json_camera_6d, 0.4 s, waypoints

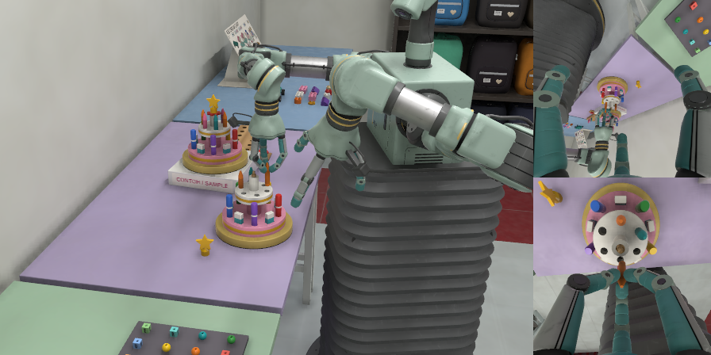R 1 -28 1562, 1 90 43, 72 -30 63, 7, tips 0 -12 146, 9 6 146, -11 6 146. L 100 -2 1153, -20 66 73, -55 54 -64, 142, tips 0 82 147, 71 -41 147, -71 -41 147. Base. Camera 831, 1 -90 -43
{"right": {"position": [0.001, -0.028, 1.562], "rotation": [-0.695, -0.305, 0.651, 0.719, -0.303, 0.626], "gripper": 0.007, "thumb": [0.000, -0.012, 0.146], "index": [0.009, 0.006, 0.146], "middle": [-0.011, 0.006, 0.146]}, "left": {"position": [0.100, -0.002, 1.153], "rotation": [0.810, 0.529, -0.254, -0.551, 0.537, -0.639], "gripper": 0.142, "thumb": [0.000, 0.082, 0.147], "index": [0.071, -0.041, 0.147], "middle": [-0.071, -0.041, 0.147]}, "base": [0.000, 0.000, 0.000]}

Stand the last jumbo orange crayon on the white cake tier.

{"right": {"position": [0.002, -0.025, 1.559], "rotation": [-0.696, -0.302, 0.652, 0.718, -0.298, 0.629], "gripper": 0.000, "thumb": [0.000, 0.000, 0.140], "index": [-0.006, -0.005, 0.136], "middle": [0.004, -0.002, 0.136]}, "left": {"position": [0.100, -0.002, 1.154], "rotation": [0.809, 0.530, -0.254, -0.551, 0.536, -0.639], "gripper": 0.142, "thumb": [0.000, 0.082, 0.147], "index": [0.071, -0.041, 0.147], "middle": [-0.071, -0.041, 0.147]}, "base": [0.000, 0.000, 0.000]}
